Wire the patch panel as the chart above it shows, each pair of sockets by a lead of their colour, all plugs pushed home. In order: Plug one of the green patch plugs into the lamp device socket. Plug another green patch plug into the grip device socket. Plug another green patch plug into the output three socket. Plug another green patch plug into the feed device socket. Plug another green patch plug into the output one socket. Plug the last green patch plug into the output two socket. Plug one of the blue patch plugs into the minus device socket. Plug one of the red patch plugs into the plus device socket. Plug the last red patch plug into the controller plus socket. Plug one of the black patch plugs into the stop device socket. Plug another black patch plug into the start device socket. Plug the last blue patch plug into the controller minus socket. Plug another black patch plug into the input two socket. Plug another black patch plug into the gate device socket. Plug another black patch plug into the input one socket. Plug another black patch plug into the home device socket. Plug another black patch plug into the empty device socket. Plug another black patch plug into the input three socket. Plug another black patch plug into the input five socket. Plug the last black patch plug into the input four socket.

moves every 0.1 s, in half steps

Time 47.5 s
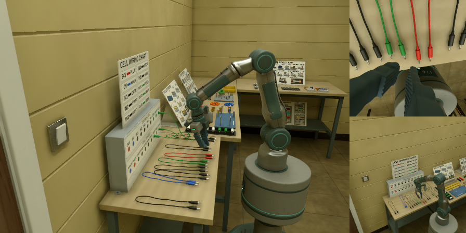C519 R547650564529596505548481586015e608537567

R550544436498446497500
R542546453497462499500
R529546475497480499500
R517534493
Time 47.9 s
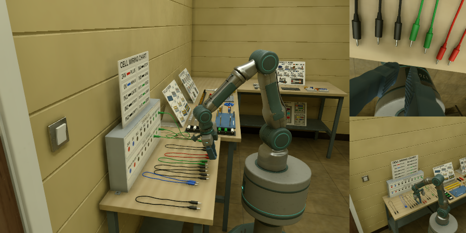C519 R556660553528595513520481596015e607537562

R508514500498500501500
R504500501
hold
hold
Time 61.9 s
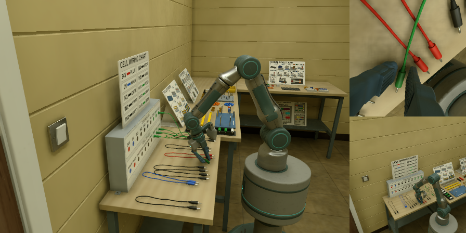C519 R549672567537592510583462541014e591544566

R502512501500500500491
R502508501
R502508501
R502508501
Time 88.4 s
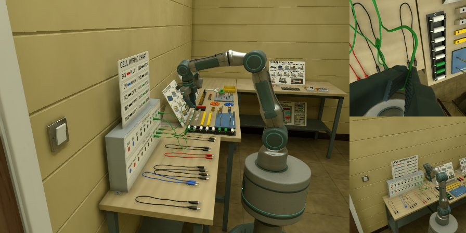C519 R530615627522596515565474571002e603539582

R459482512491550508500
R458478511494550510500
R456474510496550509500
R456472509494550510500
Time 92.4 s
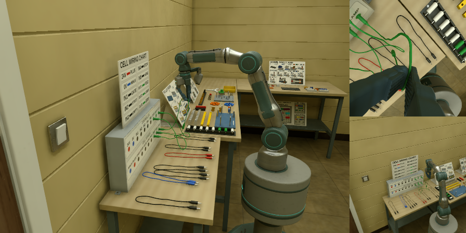C519 R524607627512599502593488536003e600541586

R564516478509442497500
R560520478510442498500
R556526479510442499500
R549532481510442500500
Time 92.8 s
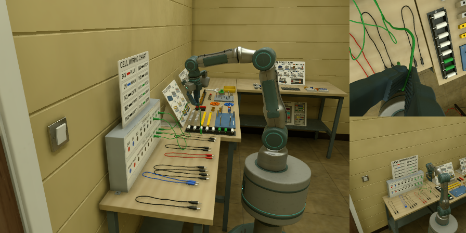C519 R536612623510599514569483571003e614536578

R538536486509444502500
R526538491507450502500
R517538496506466501500
R508538498504480502500
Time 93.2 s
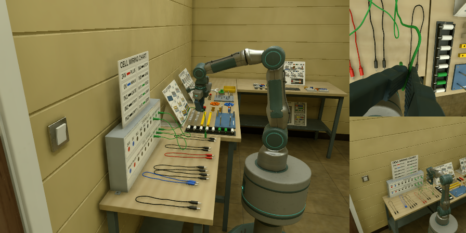C519 R541621621504598521544480588003e624534574

R500536500501490502500
R496536500
R489536500500498500500
R483532501
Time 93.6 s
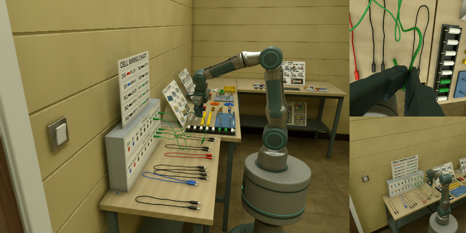C519 R539630621503598521540480589003e621534575

R479530503
R474530505
R472530506
R474530505
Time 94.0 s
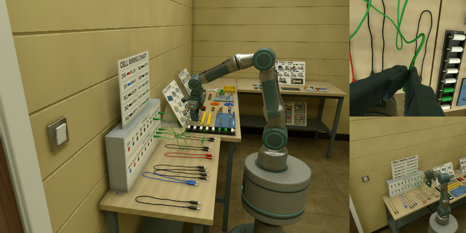C519 R533636623503598521540480589003e614536577

R476528504
R476526504
R477526503
R480526504
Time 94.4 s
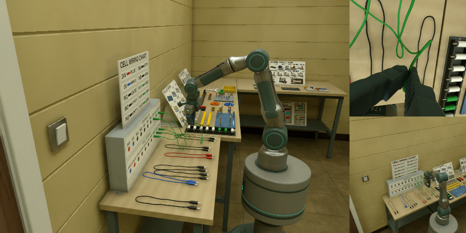C519 R528643624503598521540480589003e607538580

R482524504
R484522503501500502516
R492512501
R498502501
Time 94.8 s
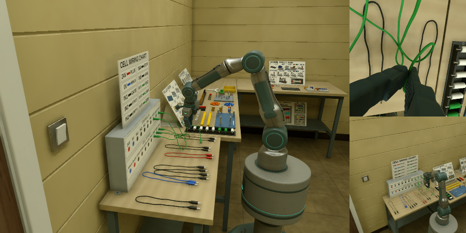C519 R525647624502598521541480589008e602539581

R502498499500500500500
R502498499
hold
R502496499
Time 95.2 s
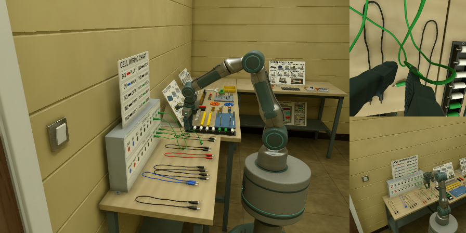C519 R525647624503598521541480589019e602539581

R506486499
R510476498
R510480498
hold
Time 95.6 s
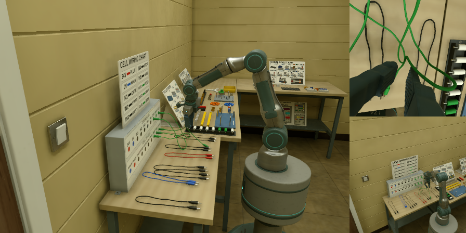C519 R526644624502598521541480589019e605539581

hold
hold
hold
R510502493497502499500
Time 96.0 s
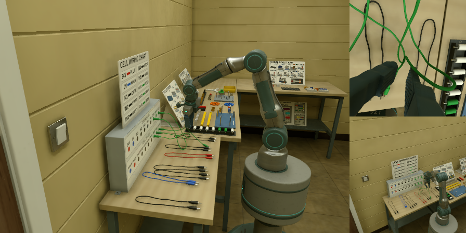C519 R526644624503598521541480589019e604539581

R520508487497506497500
R531518482494508496500
R536526477491510495500
R541538475490510494500
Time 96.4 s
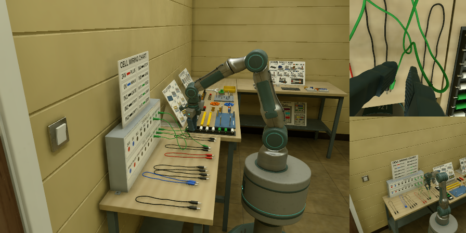C519 R533649620507599516546483587019e606538580

R545546473489510492500
R540546477492510493500
R532540480493508495500
R524530486495506496500
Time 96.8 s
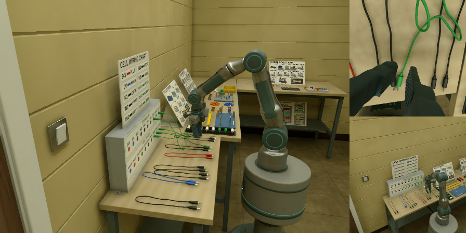C519 R540659615512599509551486585019e604539581

R516518492496504498500
R507508496
hold
hold
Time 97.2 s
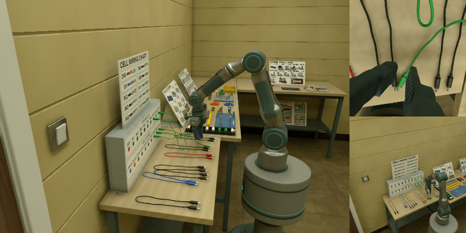C519 R542661615513599508552486585019e603539582

hold
hold
hold
hold
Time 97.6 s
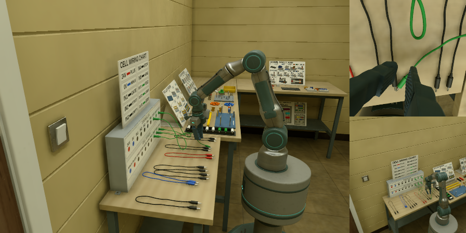C519 R542661615513599508551486585019e603539582

hold
hold
hold
hold
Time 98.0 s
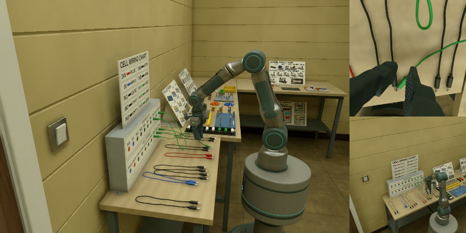C519 R542661615513599508551486585019e603539582

hold
hold
hold
R518504498502522499503
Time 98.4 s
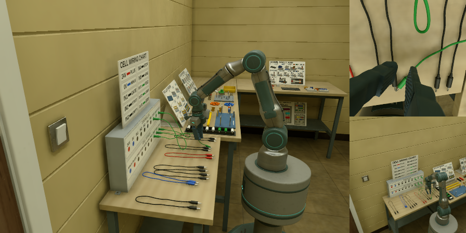C519 R542661615513599508553486584019e603539582

R533510500504542495503
R538512502505550494503
R534512500505548496495
R523506500503530497500
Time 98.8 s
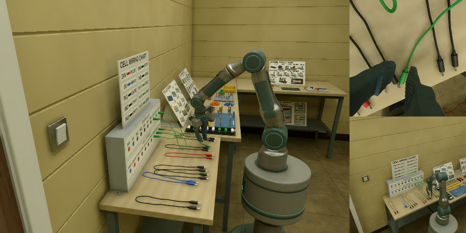C519 R549664615519598505578482560021e604539583

hold
hold
hold
hold
hold
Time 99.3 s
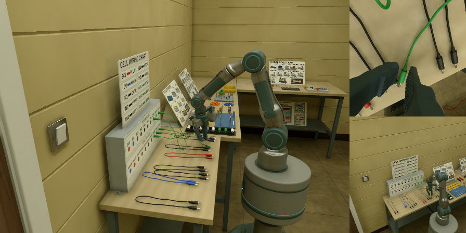C519 R549664615519598505578481559017e603539583

R508510503
R514522508
R514528508
R511524505
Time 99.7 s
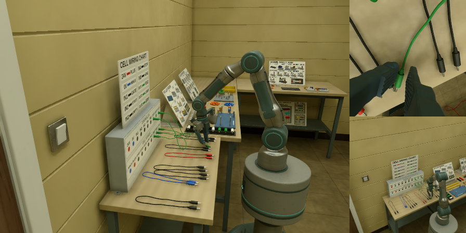C519 R551669616520598505578481559017e602540584

R506522502
R507520498
R512514487
R518506476503500500497
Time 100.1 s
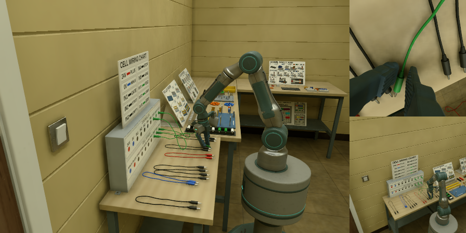C519 R553673615520598505578481559017e600541585

R514502481511500488500
R504504491517500477495
R498508499516500477500
R500508500512500484500
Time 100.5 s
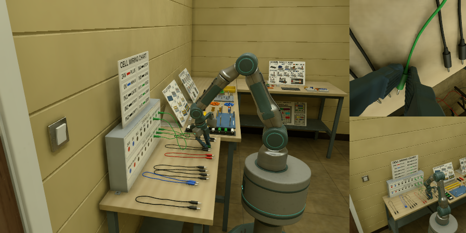C519 R554673613533593516575464556010e595543583

R500510500506500492500
R501512498501498498497
hold
R500514500499500502495
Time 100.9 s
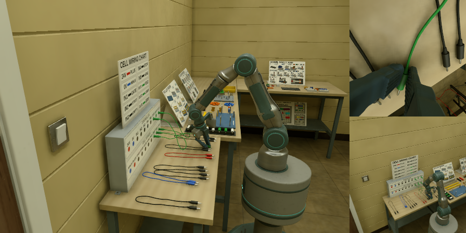C519 R554673613534592518574461556009e592544583

R500512500
R500510500497500500500
hold
R500506500
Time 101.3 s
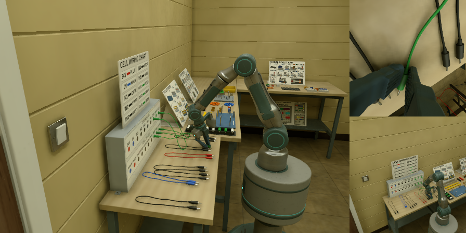C519 R554673613535592518574461555008e592544583

R500494500
R498478499
R498460496
R497452493
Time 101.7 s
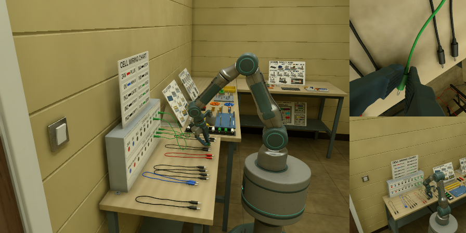C519 R553668613534592517574462556008e595542582

R499468494
R501488498
hold
hold
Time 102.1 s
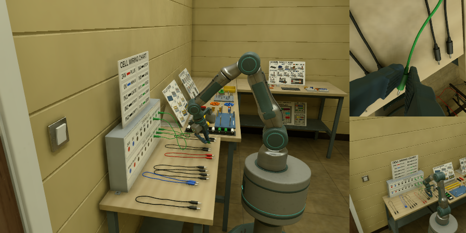C519 R553666612535592517574462556008e597541581

hold
hold
R485472497499510502500
R469444495498522503500
R461424493496540507500
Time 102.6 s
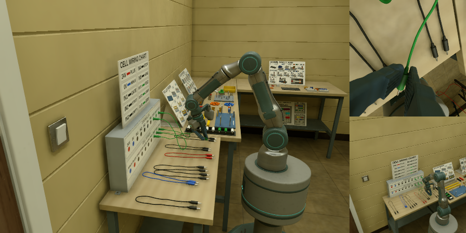C519 R548658612534593512580464548008e598541581

R463420492494556510500
R464422491496564512500
R465430491498566512500
R467436492497566512500
